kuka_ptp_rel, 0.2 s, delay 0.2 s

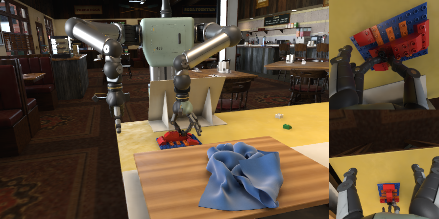R joints 99 44 -116 94 -69 5 -45, 549 -289 122, 0 0 -100, -100 -8 0, 126, tips 0 -76 145, 23 102 129, 0 73 147, -23 102 129. L joints 87 7 -112 85 -68 -1 -123, 502 2 52, 0 0 -100, -36 -93 0, 13, tips 0 17 145, 23 -79 145, 0 -14 147, -23 -78 145. Torso joints 746. Base. Camera 1564 -204 450, -96 11 -26, 12 99 -3

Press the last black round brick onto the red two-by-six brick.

L: PTP_REL {A1 0.33, A2 0.26, A3 0.24, A4 0.60, A5 -0.30, A6 0.08, A7 0.29}
L: GRIP(16.6)
L: SET_index({index_x 0.0, index_y -1.5, index_z -0.5})
L: SET_ring({ring_x 0.0, ring_y -1.7, ring_z -0.6})
